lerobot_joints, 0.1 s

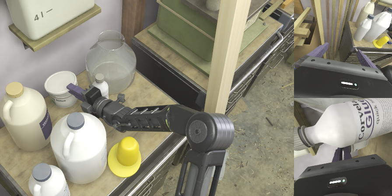R joints -52 -26 -112 116 148 31 78, 383 -744 114, 72 -64 -27, -20 18 -96, 8. L joints -15 -24 5 143 40 31 109, 376 -2 228, 42 -70 -57, -84 -54 3, 110. Torso joints 582. Camera 226 -75 1064, -10 -55 -83, -99 4 10
{"right_j1.pos": -51.9, "right_j2.pos": -25.5, "right_j3.pos": -111.6, "right_j4.pos": 116.2, "right_j5.pos": 148.2, "right_j6.pos": 30.6, "right_j7.pos": 77.8, "right_grip.pos": 8, "left_j1.pos": -14.6, "left_j2.pos": -23.7, "left_j3.pos": 4.7, "left_j4.pos": 143.3, "left_j5.pos": 39.5, "left_j6.pos": 30.8, "left_j7.pos": 108.6, "left_grip.pos": 100, "t1.pos": 582.4}

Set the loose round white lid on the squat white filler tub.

{"right_j1.pos": -51.9, "right_j2.pos": -25.6, "right_j3.pos": -111.6, "right_j4.pos": 116.1, "right_j5.pos": 148.1, "right_j6.pos": 30.5, "right_j7.pos": 77.9, "right_grip.pos": 21, "left_j1.pos": -14.6, "left_j2.pos": -23.7, "left_j3.pos": 4.7, "left_j4.pos": 143.3, "left_j5.pos": 39.5, "left_j6.pos": 30.8, "left_j7.pos": 108.6, "left_grip.pos": 100, "t1.pos": 582.4}
